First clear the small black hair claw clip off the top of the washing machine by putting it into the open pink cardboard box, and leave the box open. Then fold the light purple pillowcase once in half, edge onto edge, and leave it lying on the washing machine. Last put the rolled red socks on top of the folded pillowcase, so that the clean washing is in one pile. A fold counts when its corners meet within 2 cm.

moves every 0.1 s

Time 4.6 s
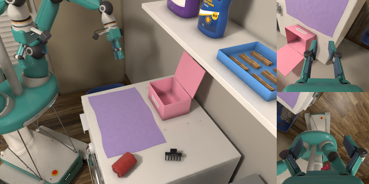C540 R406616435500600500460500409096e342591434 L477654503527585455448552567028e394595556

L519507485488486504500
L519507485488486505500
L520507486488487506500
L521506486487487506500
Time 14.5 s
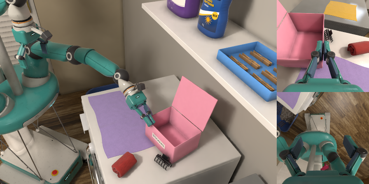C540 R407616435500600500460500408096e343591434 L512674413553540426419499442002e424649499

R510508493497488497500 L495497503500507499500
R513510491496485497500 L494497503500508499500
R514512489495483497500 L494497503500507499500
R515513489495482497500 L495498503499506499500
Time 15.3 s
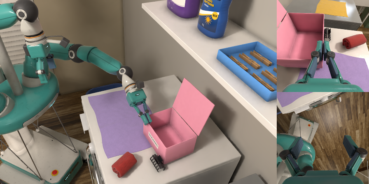C540 R420627426511599489509488401096e345592432 L509673414541540418411499454002e426649503

R515512489493483497500
R515512489493482498500
R515512489493483498500
R515513490493483498500
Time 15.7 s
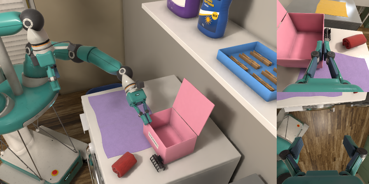C540 R427633421518597483534478409096e346593431 L509673414542540418411499454002e426649503

R515512490492483499500
R515512489492483499500
R515512489492483499500
R515512489492483500500
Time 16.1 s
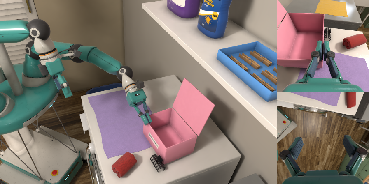C540 R434639416524595478556468424096e349594430 L509674414542540418411499454002e426649503

R515512490491484500500 L499497500
R515512490491484500500
R515512489491484500500
R515512489491484500500
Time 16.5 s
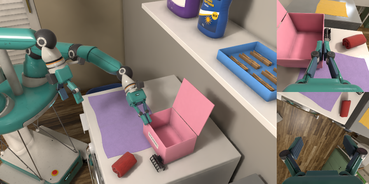C540 R441646411529591472573460445096e352596429 L509673414542540418411499454002e426648503

R515512489491484501500
R515511489490484501500
R515512489490484501500
R515512490490484501500
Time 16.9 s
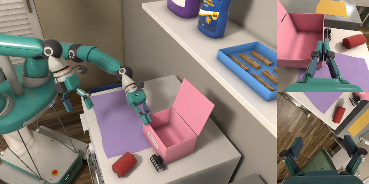C540 R448651407535588467584455470096e356599428 L509673414542540418411499454002e426648503

R515512490489484502500
R515512489489485502500
R515512489489485502500
R515512489489485502500
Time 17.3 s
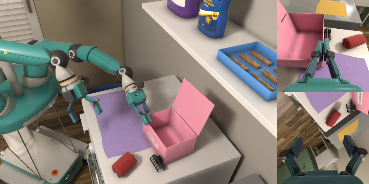C540 R455658402541583462590456498096e360602427 L509673414542540418411499454002e426648503

R515512489488486502500
R515511489488486503500
R515511490488486503500
R515511490488486503500
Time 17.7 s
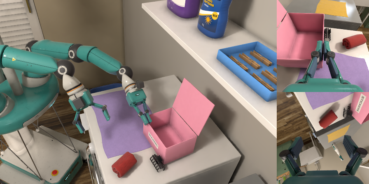C540 R462663397546578457589462525096e365606425 L509673414542540418411499454002e426648503

R514512490488486503500
R515512489487487503500
R515512489487487504500
R515512489487487504500
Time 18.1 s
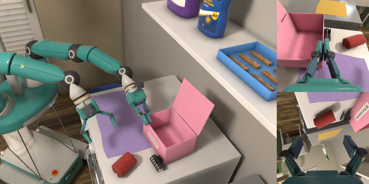C540 R469670392550572453583474549096e370611424 L509673414542540418411499454002e426648503

R515511489487488504500
R515511490487488504500
R514511491487489504500
R512509491488490504500
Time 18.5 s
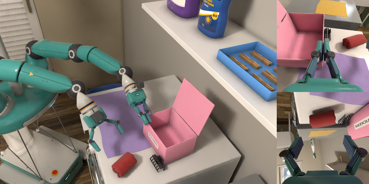C540 R476676388555566449574491567096e375618423 L509673414542540418411499454002e426648503

R509506493491493503500
R506503496494495502500
R502501499
hold
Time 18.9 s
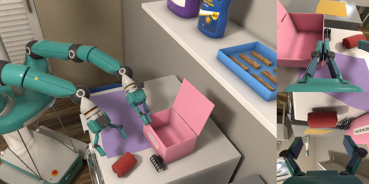C540 R480678386557563447568500573096e378621423 L509673414542540418411499454002e426648503

R499498500
hold
R500500500
R502506497500499500500
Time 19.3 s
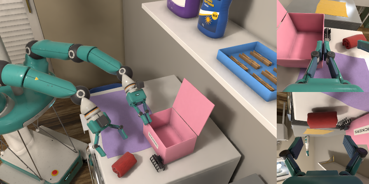C540 R480679385557563447568500573096e378621423 L509673414542540418411499454002e426648503

R506514494
R509522491500499500500
R510527490500499500500
R510524489500499500500
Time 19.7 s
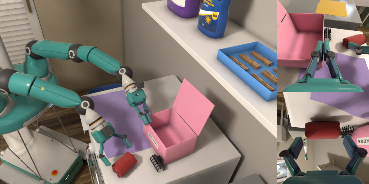C540 R484689381557564448567500574096e382629421 L509673414542540418411499454002e426648503

R510518489500499500500
R510513491
R508509493500499500500
R504504496
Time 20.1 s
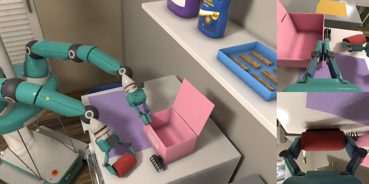C540 R488696377557564449566500575096e386638420 L509673414542540418411499454002e426648503

hold
hold
R499497501500500499470
hold
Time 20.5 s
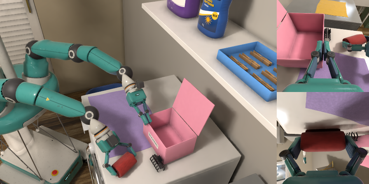C540 R488695377558564449566500575096e386639420 L509673414542540418411499454002e426648503

R499498501500500500500
hold
hold
hold
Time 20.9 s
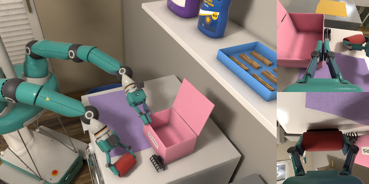C540 R488695377558564449566500575076e386639420 L509673414542540418411499454002e426648503

hold
hold
hold
hold
hold
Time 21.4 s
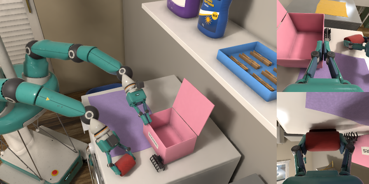C540 R488695377558564449566500575067e386639420 L509673414542540418411499454002e426648503

hold
R499498500
R499497500
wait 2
R499492497500499500500 L494497500500503499500
R499487492500497500500 L488497500500505499500
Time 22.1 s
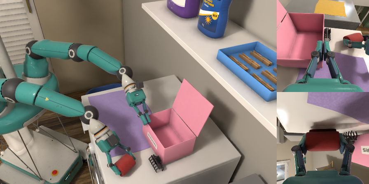C540 R488694376558564450565500576067e386638420 L508673414539540417410499457002e426648503

R497487483500494500500 L484497501500504499500
R497492477500492500500 L483497501500503499500
R497498475500492500500 L483498500
R498503479500493499500 L484499499500501500500
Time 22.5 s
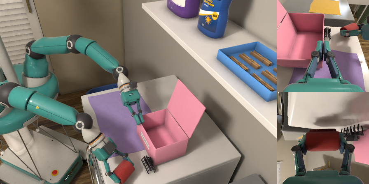C540 R488692367563564457556500583067e384639414 L501673414537540416408500460002e424638507

R498506485500495499500 L486498499
R498506491500497500529 L488497499
R499503496 L493497500
hold
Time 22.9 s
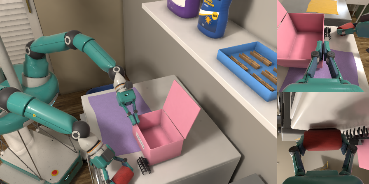C540 R487695363565564459553500585080e383643411 L497673414536540416408499460002e423633508

hold
hold
hold
hold
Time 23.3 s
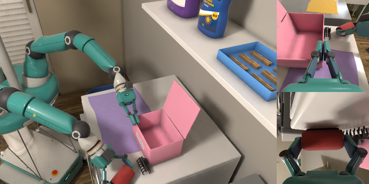C540 R487695363565564459553500585096e383643411 L497673414536540416408499460002e423633508

hold
hold
hold
hold
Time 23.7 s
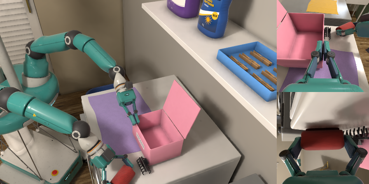C540 R487695363565564459553500585096e383643411 L497673414536540416408499460002e423633508

hold
L505495508499501499500
L510492517
R496494502 L508492530500502499500
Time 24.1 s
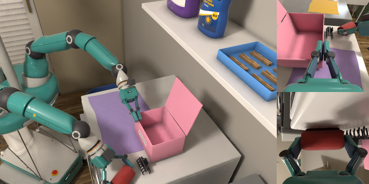C540 R487695363565564459553500585096e383643411 L500672419535540415408499461002e424633510

R493488504 L500493539500503499500
R490480506 L495493548500504499500
R488477508 L493494553500505500500
R487476509 L489495553500505500500
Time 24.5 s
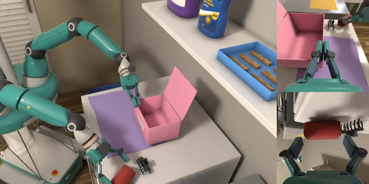C540 R483687366565564459553500585096e379634411 L498671440530540413406499467002e424624525

R488477510499500499488 L483496551500506499500
R495480517498502497500 L475496549501506499500
R503485524496505495474 L469497546501506500500
R510491528494506494500 L464499542500507500500
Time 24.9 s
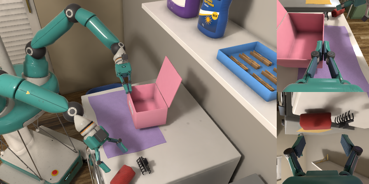C540 R482680374566559453557501582081e376625414 L487670460523540411403500474002e419614541

R515495529494507493475 L460500538500507500500
R517499529494507492500 L458500536500506500500
R517499527494506491496 L459499535500506500500
R516500523495505492500 L464499531500506500500
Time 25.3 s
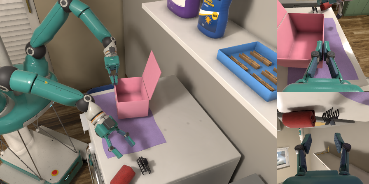C540 R490680386568546443564501577058e382627423 L470670476516540410402499482002e409605553

R514501519496504494500 L470499525500505500500
R510502513496503496500 L478500518500504500500
R507501509497502497500 L484499512500503499500
L491499506
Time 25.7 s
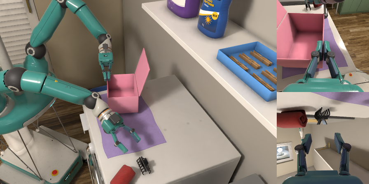C540 R494681391567540438568501574058e387633429 L461671483512540409401500487002e404602559

R500499502500500499500
hold
hold
R504505495
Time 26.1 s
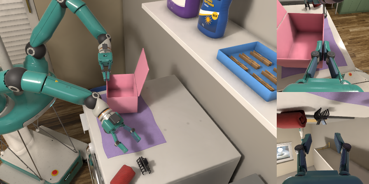C540 R494681391568540438567500574058e387633429 L461671483512540409401500487002e403602559

R510512490499499499500
R514520486 L500498500
R516522485499499499500
R516520485
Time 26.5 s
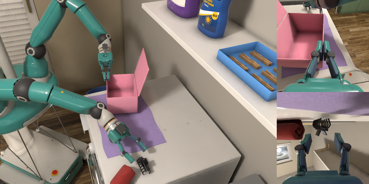C540 R501691385569538438567500575058e391645428 L461671483512540409401500487002e403602559

R514517486
R511514489
R508510492
R504504495
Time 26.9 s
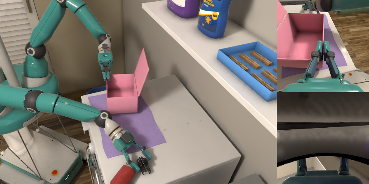C540 R505697381569538438567500575058e395662430 L461671483512540409401500487002e403602559

L499498501499500500500
hold
R500498501500500499460
R500498501500500499460
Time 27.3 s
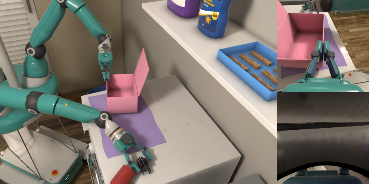C540 R506697381569538438567500575058e395664430 L461671483511540409401499487002e404602559

R499498500500500500460
R499497500499500500461
hold
hold
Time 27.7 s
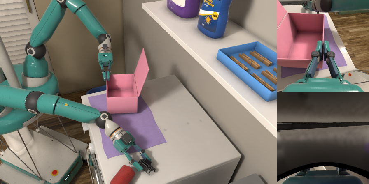C540 R506697380569537438567500575035e395664430 L461671483511540409401499487002e404602559

hold
hold
R494492502504501499500
R489485504509503499500
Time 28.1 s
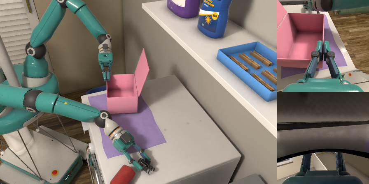C540 R505696381569538439567498574035e395660429 L461671483511540409401499487002e404602559

R483476508513505498500
R479472513516506498500
R477467518517507498500
R477465524518509498500
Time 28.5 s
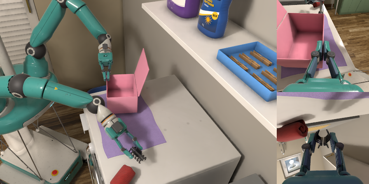C540 R497685386566549442573481566035e389639427 L461671483511540409401499487002e404602559

R478465529518509498500
R479465533517509498500 L499498500
R481466536517510499500 L497498497
R482467539517510499500 L494498493500501499500
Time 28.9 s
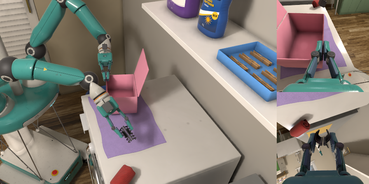C540 R487669401559563449581462545035e382623431 L460671482511540409401499487002e404602559

R483468542517510499500 L492498490
R483470544517511499500 L490498488500501499500
R485473545516512499500 L488498486
R486476545516512499500 L488499485499502500500
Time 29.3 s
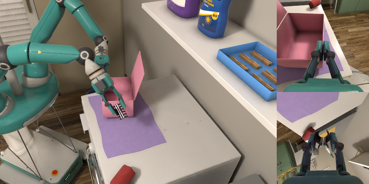C540 R481658417553572455585453524035e378615439 L457671477510540409401499488002e403601557

R488481545516512499500 L489499487
R489485544516512499500 L491498489
R490491542515512500500 L493498492500501499500
R491496539514512500500 L495498495
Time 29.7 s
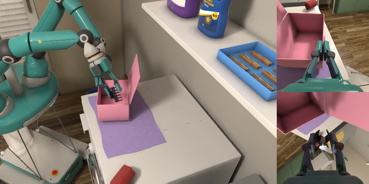C540 R475652438545582465586450494035e378613447 L453671471508540409400499491002e403600555

R493503533513512500500 L497499498
R495507527512512501500
R496507519510509501500
R498505512506506500500
